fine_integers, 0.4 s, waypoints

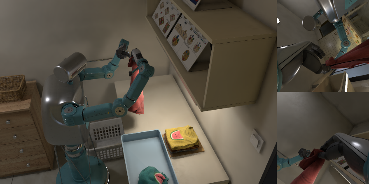R 505 -46 606, -9 82 -56, -6 56 83, 0, tips 15 38 125, 20 52 126, 5 51 125. L 484 135 511, 40 -91 -5, 87 40 -28, 41, tips 15 -19 124, 21 -75 125, 4 -75 126. Base. Camera 289 -1435 1378, 14 79 -60, 98 -19 -3
50534,-4592,60606,1456,-27315,-14403,0,1485,3832,12511,2034,5175,12569,474,5086,12515,48399,13488,51132,7311,15752,-10927,4108,1510,-1858,12450,2119,-7453,12529,423,-7478,12554,0,0,0

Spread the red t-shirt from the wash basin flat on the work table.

49882,-4254,60550,4389,-26217,-13645,0,1641,5771,11768,1954,3871,12044,445,4536,12224,47812,13292,50587,8949,14201,-10170,4090,1495,-1824,12447,2122,-7441,12530,421,-7470,12558,-1,1,0
